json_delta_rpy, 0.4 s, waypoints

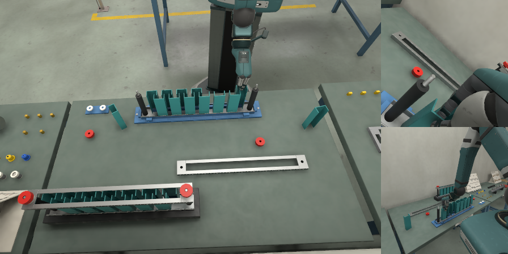R 475 134 129, 7 2 -100, 96 28 7, 0, tips 15 39 124, 16 54 126, 7 45 64. Base. Camera 1047 154 773, -47 -19 -86, -32 95 -4

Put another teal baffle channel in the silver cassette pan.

{"arm": {"position": {"x": -1.0, "y": -0.1, "z": -0.8}, "rotation": {"roll": 0.7, "pitch": 0.3, "yaw": -0.2}, "grip": 0.04, "thumb": {"thumb_x": 0.0, "thumb_y": -5.0, "thumb_z": 0.0}, "index": {"index_x": -1.0, "index_y": 5.0, "index_z": 0.0}, "middle": {"middle_x": 0.0, "middle_y": -2.0, "middle_z": 4.0}}}
